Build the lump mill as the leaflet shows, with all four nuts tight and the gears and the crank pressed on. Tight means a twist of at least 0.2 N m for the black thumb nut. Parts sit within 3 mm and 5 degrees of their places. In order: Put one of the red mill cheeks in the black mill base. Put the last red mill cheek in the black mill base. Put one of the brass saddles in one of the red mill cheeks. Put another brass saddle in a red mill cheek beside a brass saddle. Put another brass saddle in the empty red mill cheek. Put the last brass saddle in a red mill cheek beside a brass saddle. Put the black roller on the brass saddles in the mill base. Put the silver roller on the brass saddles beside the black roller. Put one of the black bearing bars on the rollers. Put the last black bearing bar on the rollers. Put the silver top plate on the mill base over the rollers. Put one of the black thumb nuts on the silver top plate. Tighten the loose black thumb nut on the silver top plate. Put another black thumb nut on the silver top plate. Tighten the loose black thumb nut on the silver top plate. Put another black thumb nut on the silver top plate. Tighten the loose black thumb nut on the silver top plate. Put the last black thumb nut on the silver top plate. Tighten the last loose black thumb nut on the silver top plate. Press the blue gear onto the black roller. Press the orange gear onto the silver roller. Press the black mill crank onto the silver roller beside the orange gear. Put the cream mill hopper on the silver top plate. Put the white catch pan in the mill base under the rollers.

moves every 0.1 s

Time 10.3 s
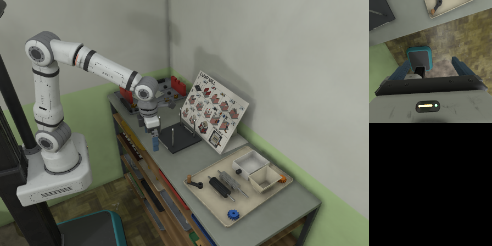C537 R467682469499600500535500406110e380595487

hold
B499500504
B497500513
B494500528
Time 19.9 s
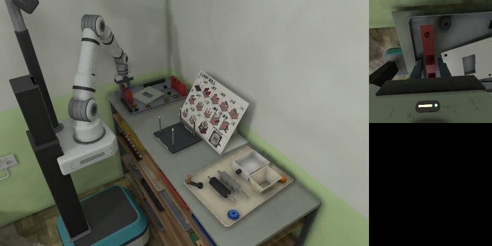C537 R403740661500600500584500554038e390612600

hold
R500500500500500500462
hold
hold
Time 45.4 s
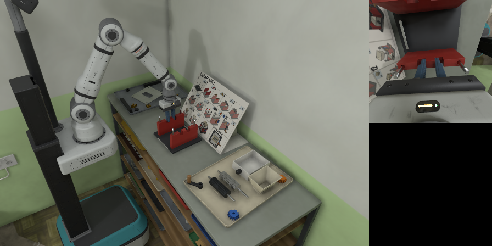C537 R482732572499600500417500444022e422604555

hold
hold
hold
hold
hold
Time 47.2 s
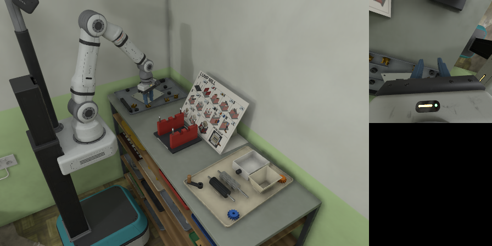C537 R447725609500600500444500417036e401598565

R453504548501482501500
R454508547501484501500
R459515542501488501500
R466522535
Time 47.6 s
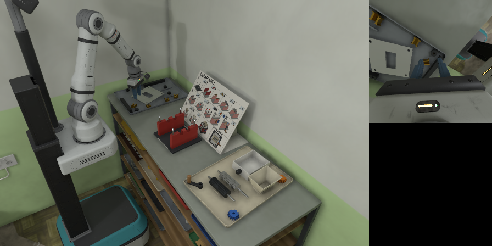C537 R428728628500600500464500407036e396600575

R476526525500498500500
R486526515
R493520507
R498510502501500501500
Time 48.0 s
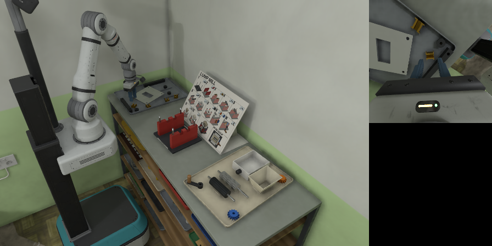C537 R421738635500600499466499406036e397604586

hold
R500500500
hold
R500507501
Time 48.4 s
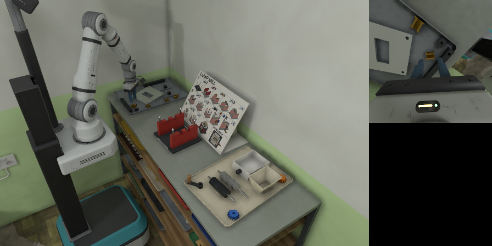C537 R421739635499600500466500406036e397605586

R500519501
R500527501
R500527500
R499519499
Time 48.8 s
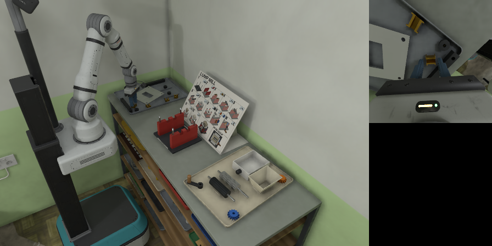C537 R421749636499600500466500406036e401609593

R499509499
R500502500
hold
hold
R500499500500500500464
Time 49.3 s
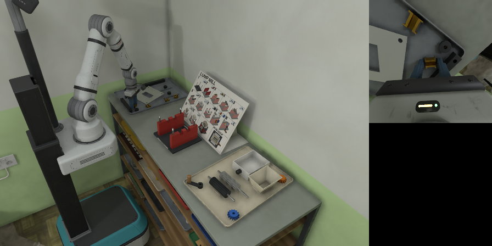C537 R421751636499600500466500406036e401611595

hold
R500500500
hold
hold
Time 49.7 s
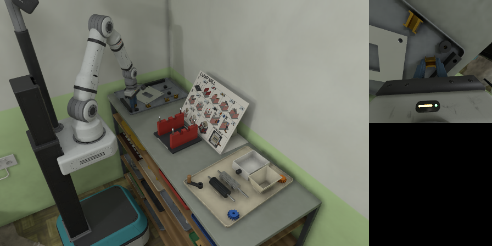C537 R421751636499600500466500406025e401611595

hold
R500496500
R500488500
R500478500
R500471500
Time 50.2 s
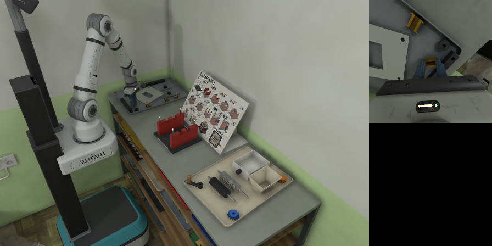C537 R421746636499600500466500406025e400608592

R500471500
R500476500
R500485500
R500493500
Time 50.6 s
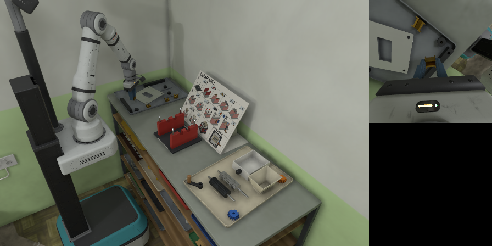C537 R421736636499600500466500406025e396604584

hold
hold
R500500499
hold
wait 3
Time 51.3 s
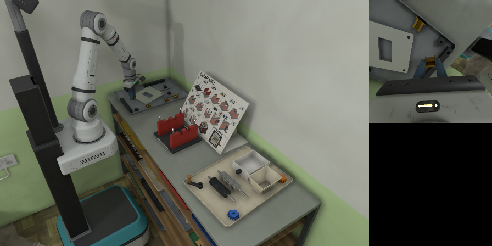C537 R421736635499600500466500406025e396603584

R503487497
R508475492
R520468481500498499500
R533470470500494498500
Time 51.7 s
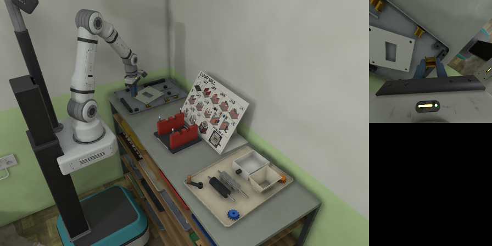C537 R427726630500600500468500405025e395600577

R545477461499486497500
R550485456498479495500
R552493455496473493500
R552496454495470492500
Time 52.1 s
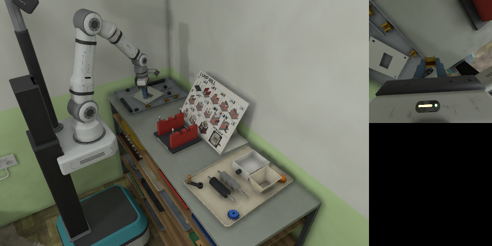C537 R447720612507600499500499400025e396597565

R552498453495469492500
R552499453494469492500
R552500453493470492500
R551501454493473493500
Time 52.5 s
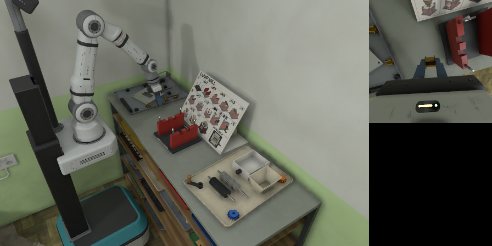C537 R468720593518598497541489410025e401596559

R547503457495479495500
R543505461496486496500
R534508470497493497500
R523510479
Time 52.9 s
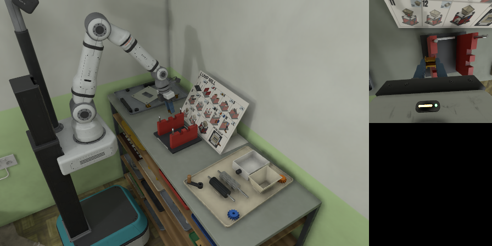C537 R483723578523597496555483418025e409598556

R512506490
R504502497500500500500
R500500500
hold
hold
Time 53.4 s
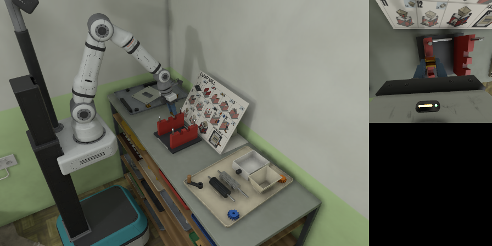C537 R485724576523597495556483419025e412599555

hold
R499499501
hold
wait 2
R500504501
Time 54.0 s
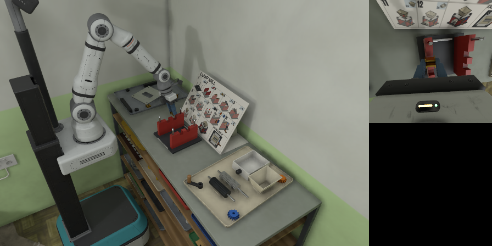C537 R485724576523597495556483419025e411599555

R500508501
R500509501
R500505500
R500502498
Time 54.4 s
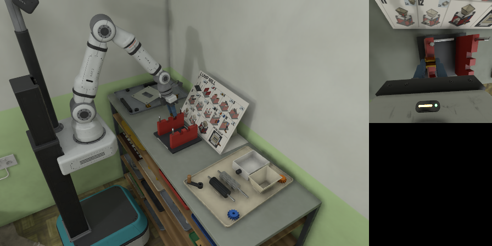C537 R485727577523597495556483419025e414600556

R500500496
R499500496
R499500497
R499500498500500503500
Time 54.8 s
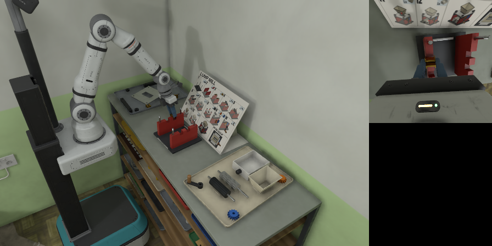C537 R485727576523597496556483419025e414600556

R500501498500501506500
R501502498501501509500
R500502499502501510500
R501503499502500511500
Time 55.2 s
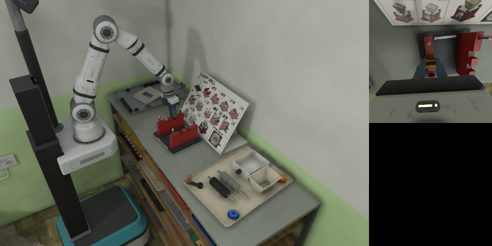C537 R485727576512599498556492418025e417602556

R501504500501500510500
R501507500501500508500
R501508500501500505500
R501508500
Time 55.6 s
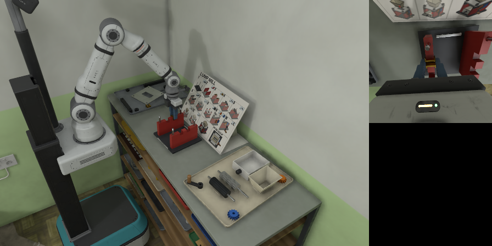C537 R485730576500600500557500418025e423605556

R501506500
R501503500
R500501500
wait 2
R500502500500500500515
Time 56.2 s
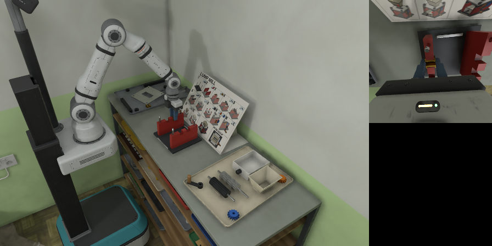C537 R486731576499600500557500418025e424605557

R500502500500500500510
hold
hold
hold
R500499500
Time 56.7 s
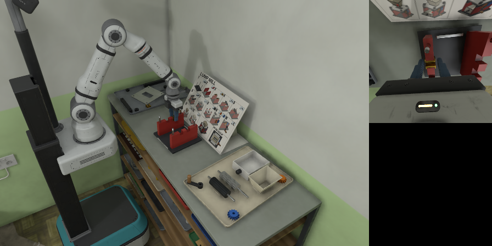C537 R486732576499600500557500418035e425605557

hold
hold
R500494500
R500485500
R494481507500499500500
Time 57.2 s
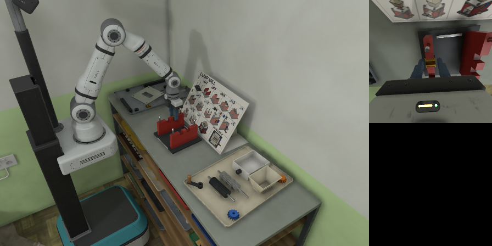C537 R486729576499600500557500418035e423604556

R485483520500496500500
R476490535500489501500
R471496545500479500500
R472499552500473500500
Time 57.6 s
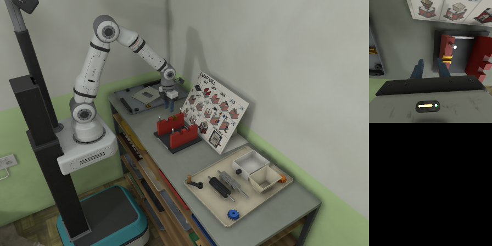C537 R477725589499600499569500428035e416602560

R478499557500471500500
R488500560500473500500
R497501562501479501500
R506500563501482501500
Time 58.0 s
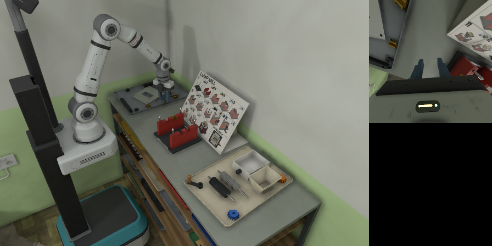C537 R471724613500600499591500458035e415604571

R514500562501481500500
R518501561501480500500
R520502559500479500500
R520505558500480500500
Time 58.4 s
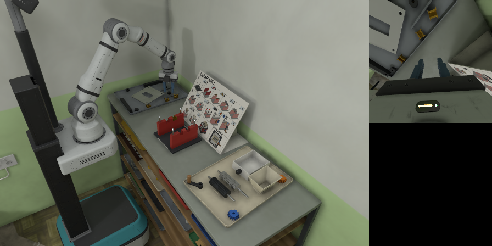C537 R478725638500600498599500485035e422614585

R520510556501483500500
R517516549501488500500
R514523539
R510526528
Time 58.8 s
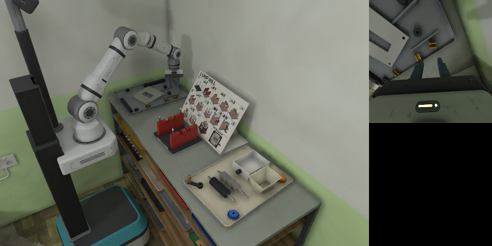C537 R484731659499600498600501504035e429628599

R506526515
R503519506
R501509501
R500502500
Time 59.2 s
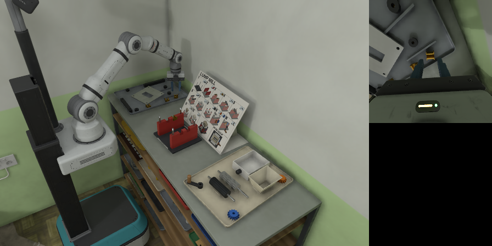C537 R486739663500600499600500503035e432635603

hold
hold
R500513500500500500496
R499525500
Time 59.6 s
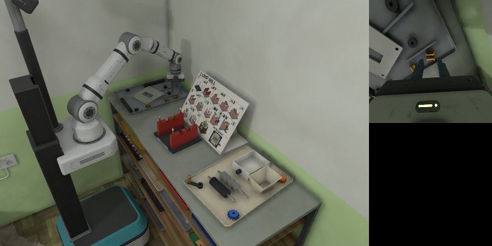C537 R486742663500600499600500503031e433635603

R500530500
R500524500
R500514499
hold
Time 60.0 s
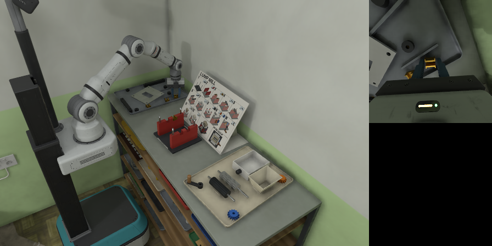C537 R486751663500600499600500503031e435640606

hold
hold
hold
R500500500500500500468
hold
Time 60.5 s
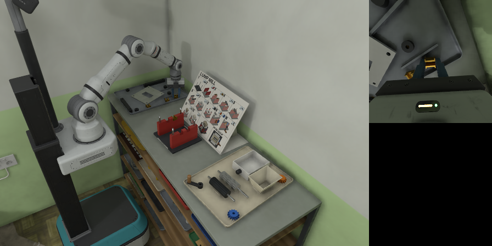C537 R486751663500600499600500503026e435640606

hold
hold
R500498500
R500491500
R500483500
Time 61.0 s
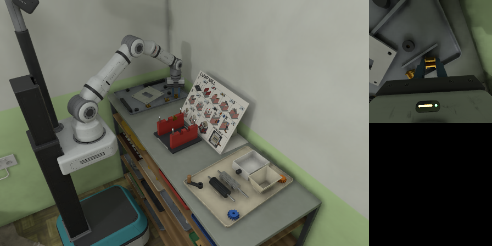C537 R486749663500600499600500503025e435640605

R499474500
R499470500
R500473500
R500479500
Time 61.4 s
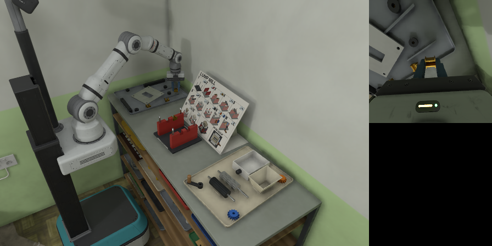C537 R486738663500600499600500503025e432634603

R500489500
hold
hold
hold
R500488497
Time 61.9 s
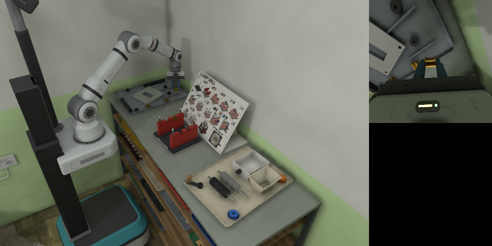C537 R486736663500600499600500503025e432633602

R499476491
R497468476500501499500
R495469459500504499500
R495475446500510498500
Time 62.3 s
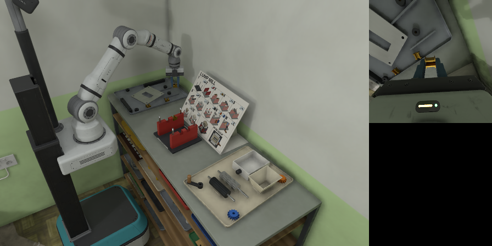C537 R485725654501600499600499501025e427623594

R494483441500517496500
R494491438499522495500
R494495437499525494500
R493498436500527493500
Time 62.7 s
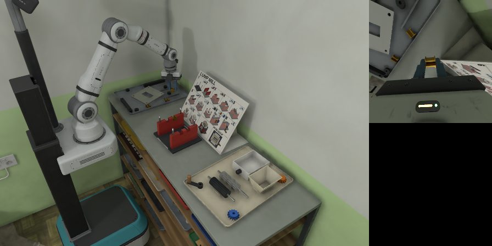C537 R483720629507600498596492472025e420609579

R493499436501528493500
R493500436502528493500
R494501436503527493500
R493501436503525493500
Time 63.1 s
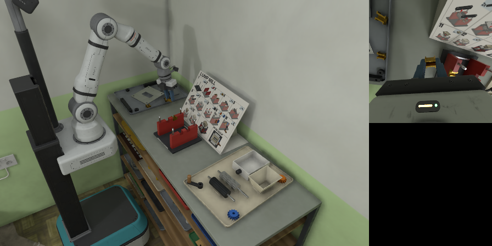C537 R480720602517599497576485437025e411601565

R493501438503522494500
R494503442502516496500
R496505449501510497500
R497507461500505498500
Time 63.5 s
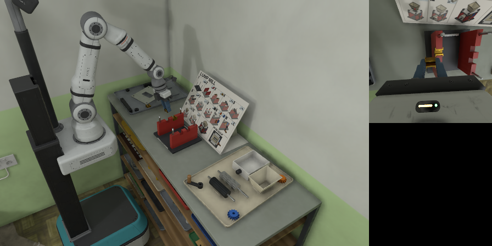C537 R477721578522597496557484420025e405597554

R497508473
R498506487
R500502496
hold
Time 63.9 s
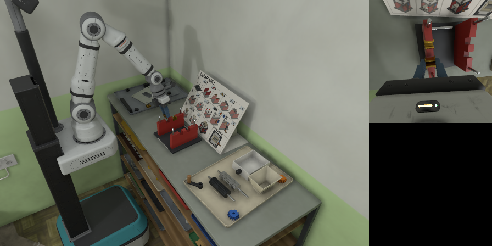C537 R476724571523597495556483419025e405596552

hold
R501505500
R501509500
R500508499
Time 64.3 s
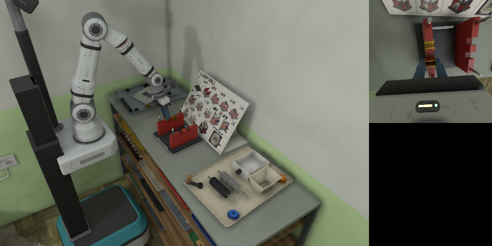C537 R477726571523597495556483419025e407597553

R500504499
R499502498
R499501497
R499500496499500500500
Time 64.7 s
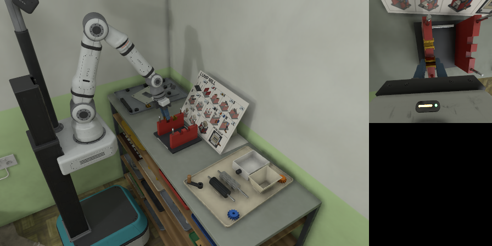C537 R476727570523597495556483419025e407597553

R499500497
R499501497500500503500
R499501497500501506500
R500502497501501509500
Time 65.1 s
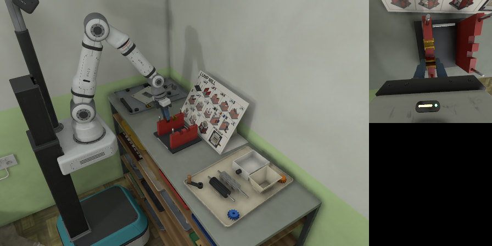C537 R476727570518598496556486418025e408598553

R500502497501501510500
R500503498501500511500
R500504498501500511500
R500507499501500509500
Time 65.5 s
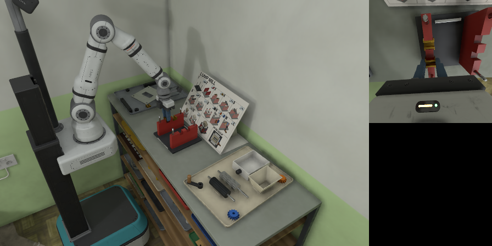C537 R477728570502600499557498418025e414600553

R500508499500500505500
R500508499500500502500
R500507499
hold
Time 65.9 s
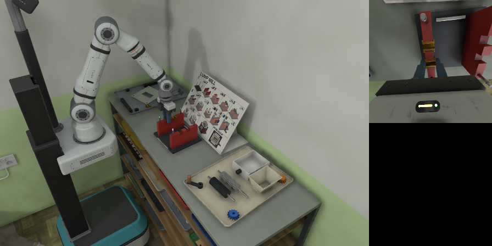C537 R477731569499600500557500418025e418602553

hold
R500502499499500500515
R500502499499500500510
hold
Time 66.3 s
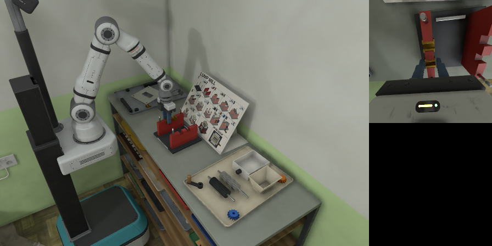C537 R477732569499600499557500418035e419602553

R500501500500500500500
hold
R500499500
R500498500
R500490500
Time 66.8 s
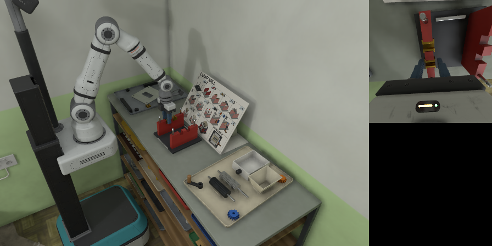C537 R477732569499600499557500418035e419602553

R498481503
R491482517
R482488533
R475494548500501500500
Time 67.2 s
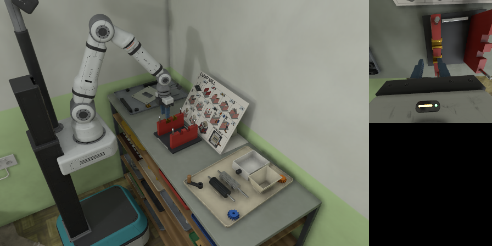C537 R473725576499600499557499418035e412599555

R471497555500502500500
R469498557501503500500
R469499558501504501500
R469501558501504501500
